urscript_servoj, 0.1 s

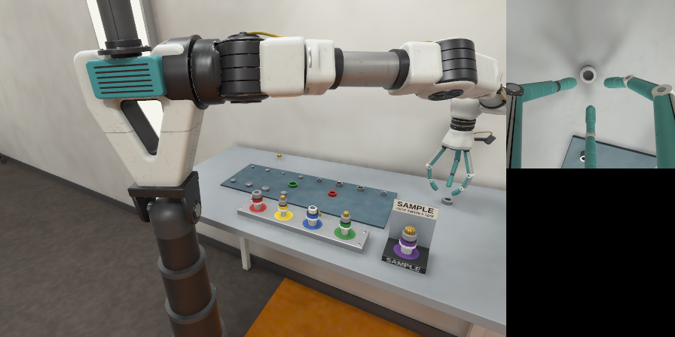R joints 77 81 -107 43 -68 69 -6, 382 -775 60, -1 1 -100, -81 58 1, 45, tips 0 -30 199, 25 15 200, -25 14 199. Torso joints 492. Base. Camera -524 -319 561, 89 18 -42, 16 -98 -8
servoj([1.3509, 1.4197, -1.8733, 0.7562, -1.1911, 1.2031, -0.1126])
rq_move(189)
set_thumb([0.000, -0.030, 0.199])
set_index([0.025, 0.015, 0.200])
set_middle([-0.025, 0.014, 0.199])
set_torso([0.492])
set_base([0.000, 0.000, 0.0000])

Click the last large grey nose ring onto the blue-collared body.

servoj([1.2948, 1.3669, -1.8978, 0.6459, -1.1020, 1.1758, -0.1870])
rq_move(188)
set_thumb([0.000, -0.029, 0.199])
set_base([0.000, 0.000, 0.0001])
